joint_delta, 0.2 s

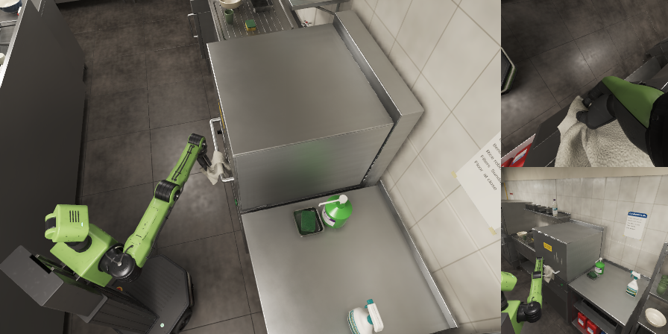R joints 90 -11 8 -92 -58, 680 -74 21, -13 -55 -83, 34 76 -55, 0, tips 22 45 122, 22 61 127, 4 51 124, -13 50 122. Torso joints 540. Camera 99 -766 1403, 44 30 -85, 53 -84 -3

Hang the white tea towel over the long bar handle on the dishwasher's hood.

R500500501500500502t493491501i499499498m500511501r500511501
